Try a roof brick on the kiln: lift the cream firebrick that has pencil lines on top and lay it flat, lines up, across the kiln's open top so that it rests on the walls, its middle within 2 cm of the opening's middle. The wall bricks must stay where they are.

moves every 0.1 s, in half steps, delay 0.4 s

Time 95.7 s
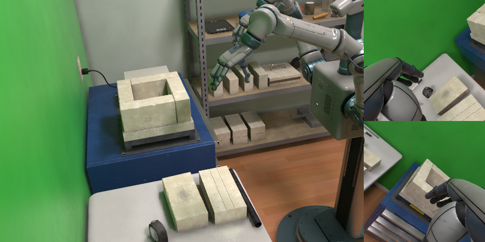C531 R561639613500600500401500483093t515490622i521603619m504605623r487605619l472601598e621635684 L531637520500600500598500517093t515510622i521397619m504395623r487394619l472398598e634625522

hold
Rt500498500i500502499m500501500
Rt500491498i500510495m500506497r500503499
Rt500482493i500519488m500512493r500507496l499506496
Rt500478486i500522483m500518487r500522486l498513490
Rt499482487i500517485m500518486r500523482l497519482
Rt499490490r500515487l497517482
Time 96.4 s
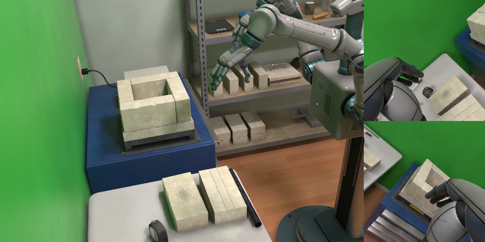C531 R561639613500600500401500483093t515490622i521604619m504605623r487605619l472601598e621635684 L531637520500600500598500517093t515510622i521397619m504395623r487394619l472398598e634625522

Rt500496495i500504496m500509492r500504495
Rt501499497r500503496
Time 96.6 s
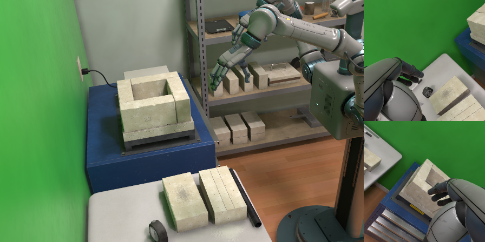C531 R561639613500600500401500483093t515477618i521618612m504614618r487610617l471605596e621635684 L531637520500600500598500517093t515510622i521397619m504395623r487394619l472398598e634625522

Rt501500499i500498501m500501499r500501499l501499501
R496508491t500509507i500493506m500495505r500496504l502495506
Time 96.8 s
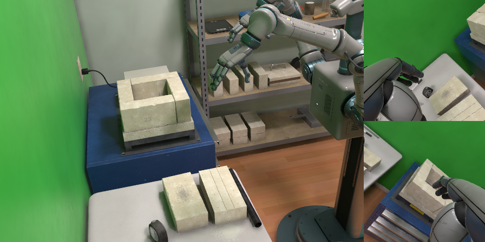C531 R561639613500600500401500483093t515466610i521627603m504623611r487625608l470614589e621635684 L531637520500600500599500517093t515510622i521397619m504395623r487394619l472398598e634625522

R490520474498500500500t500510509i500494505m500495505r500491509l503493509e474506494
R483536453t500506506i500495505m500495505r500495504e450514489
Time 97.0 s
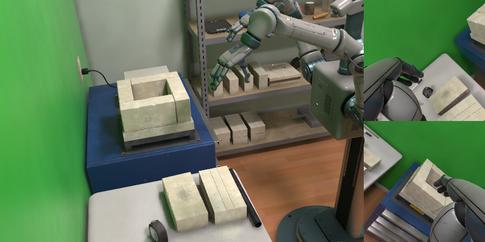C531 R561639613500600500401500483093t514463606i521631599m504630605r487629602l468624577e621635684 L531637520500600500599500517093t515510622i521397619m504395623r487394619l472398598e634625522

R473550434496500499500t500502500i500495504m500494504r500495504l501499502e440514481
R471556425492498500500t500502501i500499501m500499501l500499502e447510473
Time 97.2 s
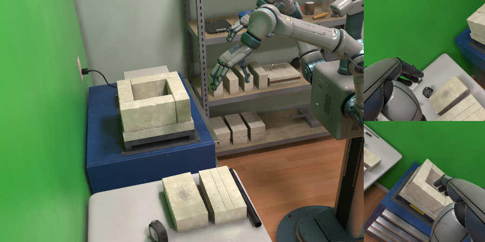C531 R561639613500600500401500483093t515463605i521629600m504631604r487631601l468623578e621635684 L531637520500600500599500517093t515510622i521397619m504395623r487394619l472398598e634625522

R472558420492498500500t500510506i500496502m500497501l500499501
R472558420492500500500t500503502i500499500m500499500
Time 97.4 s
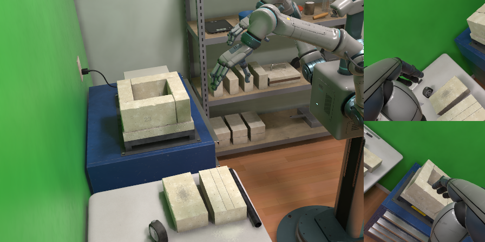C531 R560642609500600500401499483093t515471612i521625604m504627608r487625607l470618584e618636684 L531637520500600500598500517093t515510622i521397619m504395623r487394619l472398598e634625522

R471558418490500500500t501509503i500495503m500496502
R469560419488498501500t501516506i500491505m500494503
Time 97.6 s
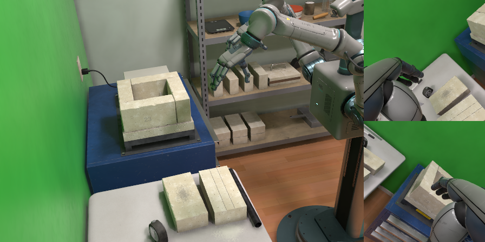C531 R556648601500600498401500483093t515471612i521622607m504624611r487623608l470617585e612637682 L531637520500600500598500517093t515510622i521397619m504395623r487394619l472398598e634625522

R469560419488498501500t501524509i499488506m500493503
R469560419488500501500
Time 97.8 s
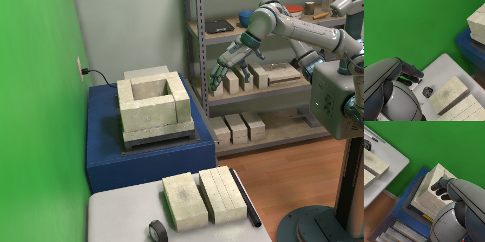C531 R553654593500600495402499482093t515476616i521621607m504623610r487622609l470617586e607638678 L531637520500600500599500517093t515510622i521397619m504395623r487394619l472398598e634625522

R469558419488500501500t499482492i500507496m500504499
R470558421488498501500t499475490i501511495
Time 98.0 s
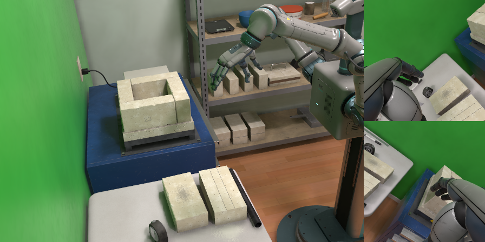C531 R550660583500600492402499482093t515479616i521619609m504621612r487621609l470616586e602638673 L531637520500600500598500517093t515510622i521397619m504395623r487394619l472398598e634625522

R469558419488498501500i501509496
R470560421488500501500
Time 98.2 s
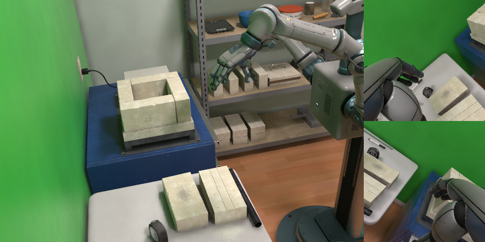C531 R547667574500599488402498482093t516495623i521610613m504617614r487621609l470616586e597640669 L531637520500600500598500517093t515510622i521397619m504395623r487394619l472398598e634625522

R470560421488500501500
R470560421490500500500
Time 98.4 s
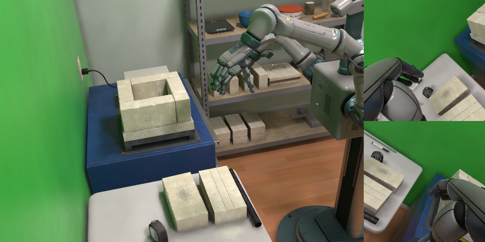C531 R543673565501599484402498481093t515487620i521614611m504618613r487621609l470616586e592641663 L531637520500600500598500517093t515510622i521397619m504395623r487394619l472398598e634625522

R467560419490500500500
R467560419490498500500
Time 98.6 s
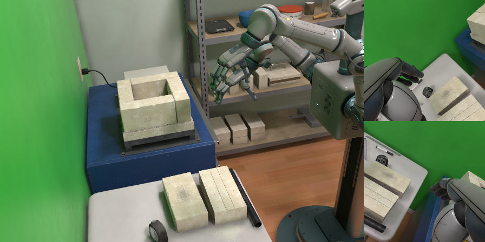C531 R540680556501598480402497481093t515474615i521619608m504621612r487621609l470616586e588644657 L531637520500600500598500517093t515510622i521397619m504395623r487394619l472398598e634625522

R468558421490498502500
R468560423490500502500
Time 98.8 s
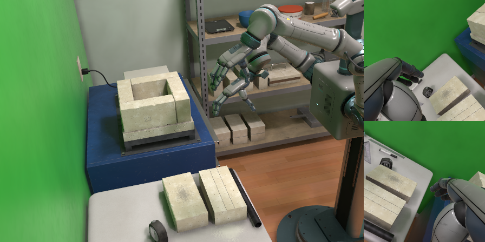C531 R538685550501597477402497481093t515473614i521620608m504621612r487621609l470616586e584647651 L531637520500600500598500517093t515510622i521397619m504395623r487394619l472398598e634625522

R470562421492500502500
R468560423494500501500
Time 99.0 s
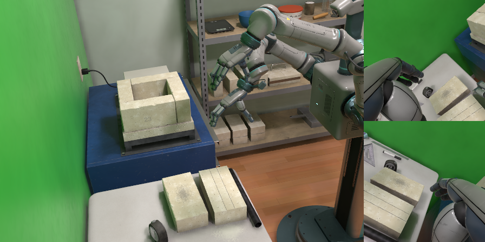C531 R535691541502596474402497481093t514473614i521620608m504621612r487621609l470616586e581650644 L531637520500600500598500517093t515510622i521397619m504395623r487394619l472398598e634625522

R468562423494502501500
R469566427
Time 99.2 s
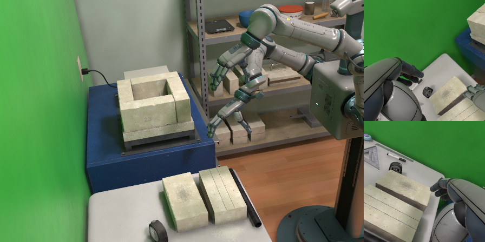C531 R531698532502596471402496480093t514473614i521620608m504621612r487621609l470616586e579655636 L531637520500600500598500517093t515510622i521397619m504395623r487394619l472398598e634625522

R472570432
R478562450
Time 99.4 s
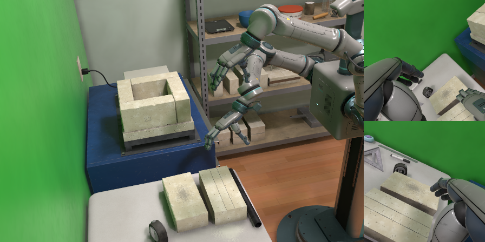C531 R528706521503595468402496479093t514473614i521620608m504621612r487621609l470616586e577660628 L531637520500600500598500517093t515510622i521397619m504395623r487394619l472398598e634625522

R487550470
R491530486
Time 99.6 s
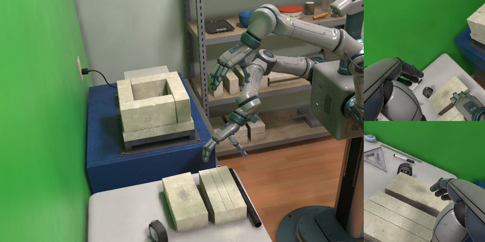C531 R525711515503594466402496480093t514473614i521620608m504621612r487621609l470616586e577666619 L531637520500600500598500517093t515510622i521397619m504395623r487394619l472398598e634625522

R495510495
hold
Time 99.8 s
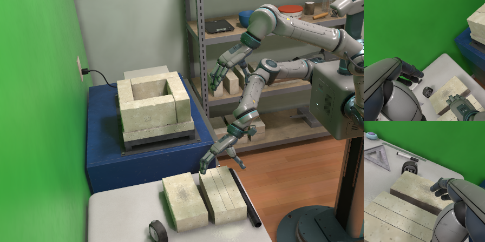C531 R522721506503594466402496480093t514473614i521620608m504621612r487621609l470616586e579673610 L531637520500600500598500517093t515510622i521397619m504395623r487394619l472398598e634625522

hold
hold
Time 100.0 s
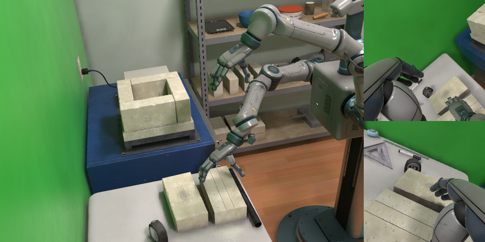C531 R521726503503594466402495480093t514473614i521620608m504621612r487621609l470616586e581678605 L531637520500600500598500517093t515510622i521397619m504395623r487394619l472398598e634625522

hold
hold
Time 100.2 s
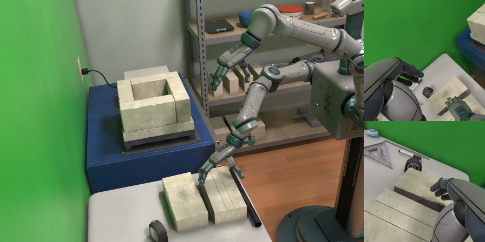C531 R521726503502594466402495480093t514473614i521620608m504621612r487621609l470616586e581679604 L531637520500600500599500517093t515510622i521397619m504395623r487394619l472398598e634625522

R498500502
hold
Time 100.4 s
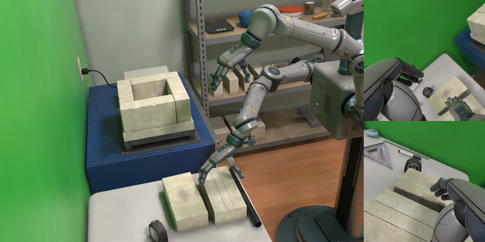C531 R521726503502594466402495480093t514473614i521620608m504621612r487621609l470616586e581679604 L531637520500600500599500517093t515510622i521397619m504395623r487394619l472398598e634625522

hold
hold
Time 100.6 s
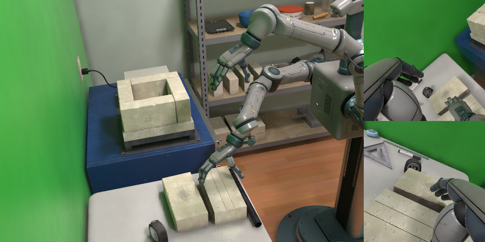C531 R520726503502594466402495481093t514473614i521620608m504621612r487621609l470616586e581679604 L531637520500600500599500517093t515510622i521397619m504395623r487394619l472398598e634625522

R500514500
R502530500
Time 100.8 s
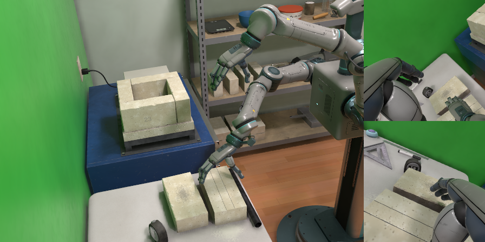C531 R520726503502594466402495481093t514473614i521620608m504621612r487621609l470616586e581679604 L531637520500600500599500517093t515510622i521397619m504395623r487394619l472398598e634625522

R502540498
R502538498
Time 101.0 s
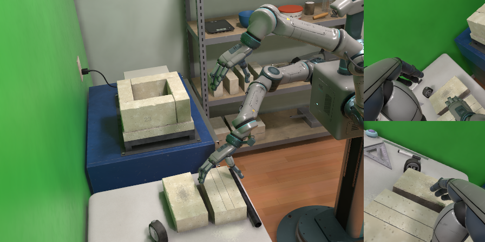C531 R520726503502594466402495481093t514473614i521620608m504621612r487621609l470616586e581679604 L531637520500600500599500517093t515510622i521397619m504395623r487394619l472398598e634625522

R500532500
R500524500
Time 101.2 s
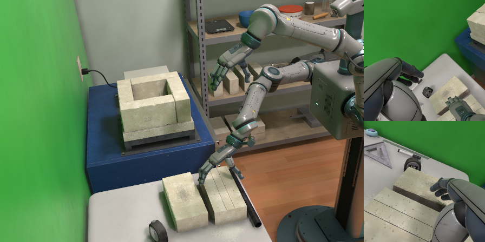C531 R520728503502594466402495481093t514473614i521620608m504621612r487621609l470616586e581679604 L531637520500600500598500517093t515510622i521397619m504395623r487394619l472398598e634625522

R500520500
R500518500
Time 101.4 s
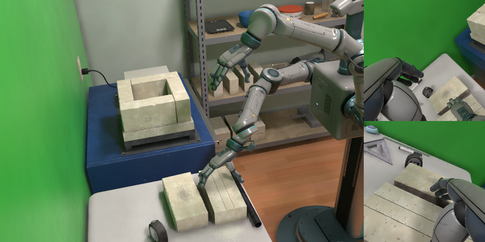C531 R520733503502594466402495481093t514473614i521620608m504621612r487621609l470616586e581681604 L531637520500600500599500517093t515510622i521397619m504395623r487394619l472398598e634625522

R500512500
R500504500
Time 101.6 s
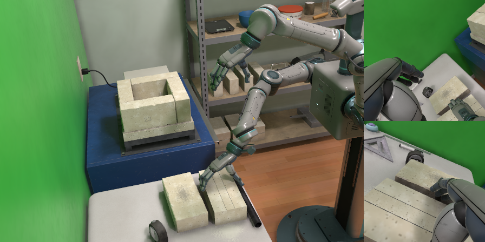C531 R520736503502594466402495480093t514473614i521620608m504621612r487621609l470616586e581683604 L531637520500600500598500517093t515510622i521397619m504395623r487394619l472398598e634625522

hold
hold
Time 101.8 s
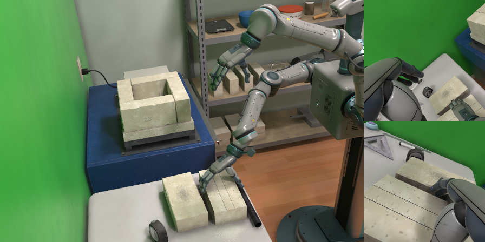C531 R521737503502594466402495481093t514473614i521620608m504621612r487621609l470616586e581684604 L531637520500600500599500517093t515510622i521397619m504395623r487394619l472398598e634625522

Rt501507504i500489508m500488508r500488508l501489510
Rt501514506
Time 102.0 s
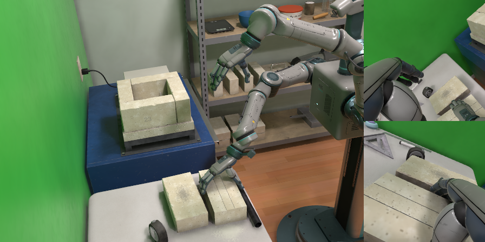C531 R520739503502594466402495481093t514473614i521620608m504621612r487621609l470616586e581685604 L531637520500600500599500517093t515510622i521397619m504395623r487394619l472398598e634625522

Ri500487508m500488508r500499501l501495504
Rt500501501i500494503m500492503r500503497l500503497
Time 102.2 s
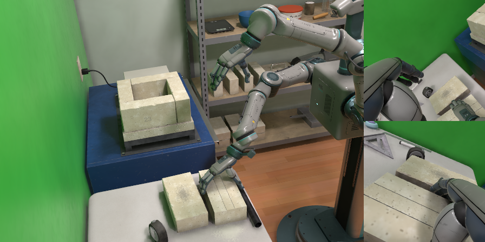C531 R520739503502594466402495481093t514473614i521620608m504621612r487621609l470616586e581685604 L531637520500600500599500517093t515510622i521397619m504395623r487394619l472398598e634625522

Rt498505503m500499500r500493503l500499500
Rt498502501i500494502r500496502l500499501
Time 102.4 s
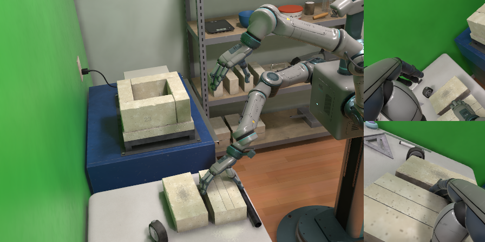C531 R520739503501594466402494481093t515474615i521618610m504619614r487620611l471614589e581685604 L531637520500600500599500517093t515510622i521397619m504395623r487394619l472398598e634625522

Rt499504502i499494502m500500499r500498501l500499500
Rt500509502i499490504m500494502r500499500l500500501
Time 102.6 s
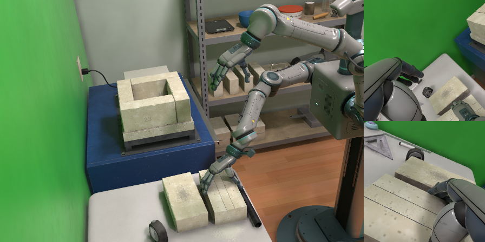C531 R520738503501594466402494480093t517477616i521612615m504612620r487618612l472610592e581684604 L531637520500600500599500517093t515510622i521397619m504395623r487394619l472398598e634625522

Rt500509502m500493502r500498501
Rt500509502i499489504
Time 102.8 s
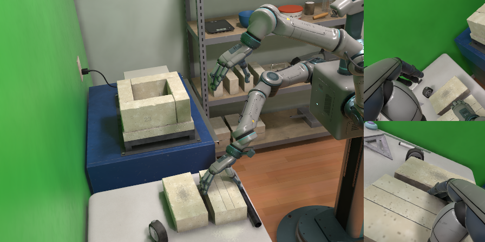C531 R520738503501594466402494481093t515477617i522611616m504611620r487616613l472611591e581684604 L531637520500600500599500517093t515510622i521397619m504395623r487394619l472398598e634625522

Rt499508502i499488504
R503504497t499509503m500494502r500498501
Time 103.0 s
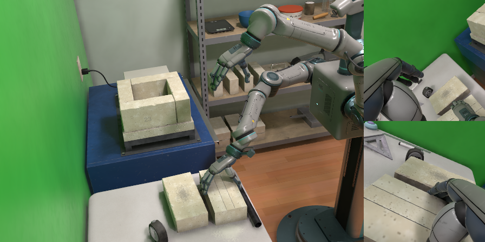C531 R520738503501594466402494481093t515479618i522610615m504612619r487616613l472611592e581684604 L531637520500600500599500517093t515510622i521397619m504395623r487394619l472398598e634625522

Rt500510503i499487504r500497501
R506502499t500511503
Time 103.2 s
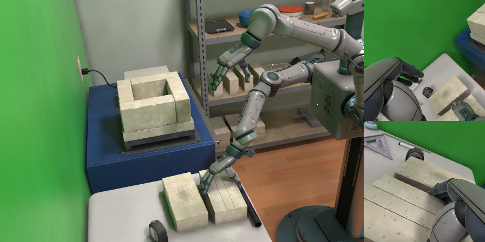C531 R520738503501594465402494481093t516482618i521610616m504609620r488615613l472611592e581684604 L531637520500600500599500517093t515510622i521397619m504395623r487394619l472398598e634625522

Rt501513504i500487504m500494501
Rt501514504i500487504r500499500
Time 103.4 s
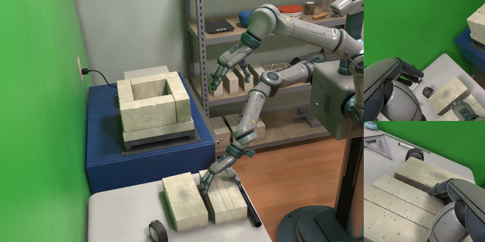C531 R520738503501594465402494481093t515482618i521609616m504609620r488615614l472610592e581684604 L531637520500600500598500517093t515510622i521397619m504395623r487394619l472398598e634625522

R504500499t501516504i500486504
hold
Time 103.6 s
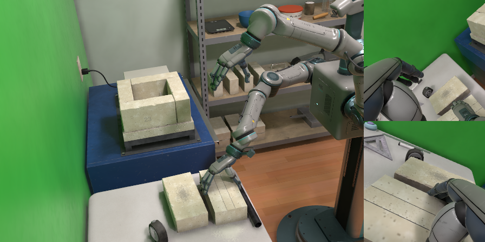C531 R520738503501594465402494481093t515482618i521609617m504609621r487614614l472610592e581684604 L531637520500600500599500517093t515510622i521397619m504395623r487394619l472398598e634625522

Rt501518504i499485504m500493501r500501500l500499501
Rt501519505
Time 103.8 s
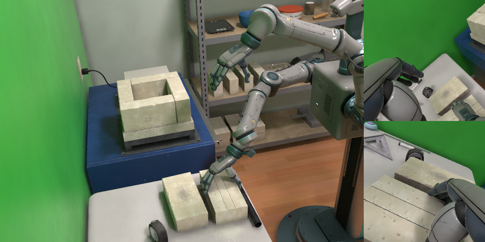C531 R520738503501594465402494481093t515482618i521608617m504608621r488614614l472610592e581684604 L531637520500600500599500517093t515510622i521397619m504395623r487394619l472398598e634625522

Rt501520505i499484505r500499501
Rt502521505i499483505m500492502r500499501
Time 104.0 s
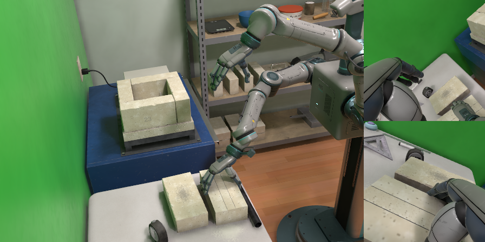C531 R520738503501594465402494481093t515482618i522608617m504608621r487613614l472610592e581684604 L531637520500600500599500517093t515510622i521397619m504395623r487394619l472398598e634625522

Rt502523505r500498501
hold
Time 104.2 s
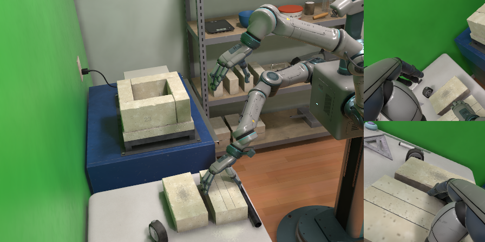C531 R520738503501594465402494481093t515482618i521608617m504608621r487614614l472610592e581684604 L531637520500600500599500517093t515510622i521397619m504395623r487394619l472398598e634625522

Rt502525505i499481505m501491502r500497501
Rt502527505
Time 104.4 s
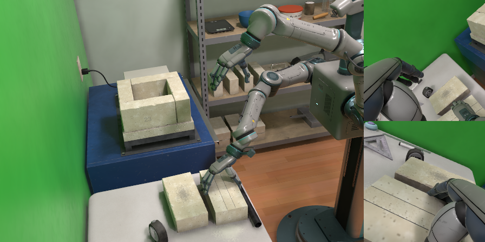C531 R520738503501594465402494481093t515482618i521608617m504608621r487614614l472609593e581684604 L531637520500600500598500517093t515510622i521397619m504395623r487394619l472398598e634625522

hold
Rt502529505i499479505m500490501
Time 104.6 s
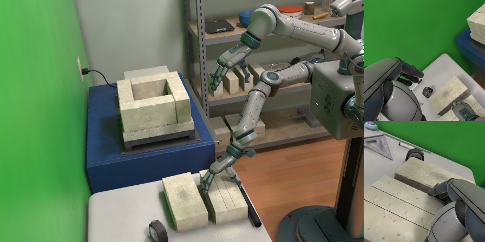C531 R520738503501594465402494481093t515482618i521608617m504608621r487614614l472609593e581684604 L531637520500600500599500517093t515510622i521397619m504395623r487394619l472398598e634625522

Rt502530505
Rt503531505i499478505m500489502
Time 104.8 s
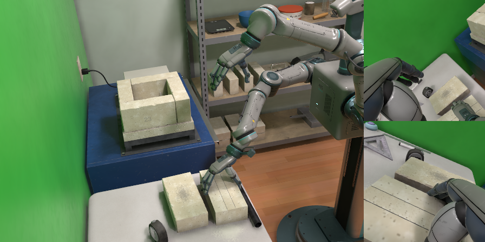C531 R520738503501594465402494481093t515482618i521608617m504608621r487613614l472609593e580684604 L531637520500600500599500517093t515510622i521397619m504395623r487394619l472398598e634625522

Rt503533505
R502498500
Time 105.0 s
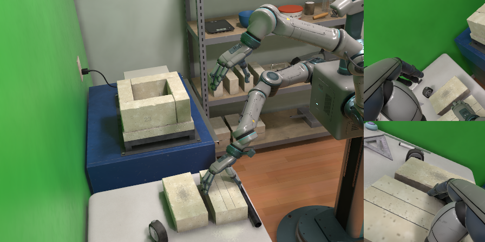C531 R520738503501594465402494481093t515482618i521608617m504608621r487613614l472609593e580684604 L531637520500600500599500517093t515510622i521397619m504395623r487394619l472398598e634625522

Rt503535505i499477505m501489502r500497501
Rt503536505i499476505m501488502
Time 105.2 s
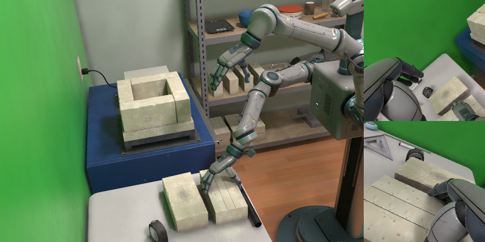C531 R520738503501594465402494481093t515482618i521608617m504607621r487613614l472609593e580684604 L531637520500600500599500517093t515510622i521397619m504395623r487394619l472398598e634625522

R502498500t503538505l500499501
hold
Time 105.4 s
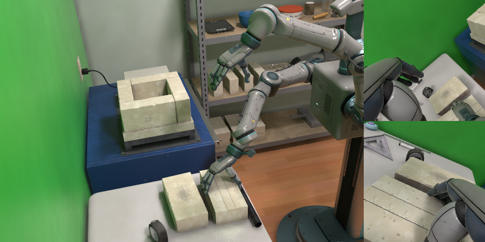C531 R520738503501594465402494480093t515482618i521608617m504607621r487613614l472609593e580684604 L531637520500600500599500517093t515510622i521397619m504395623r487394619l472398598e634625522

Rt503540505i500475505m500488502
R502498500t503542505i500474505m500487502l500492505
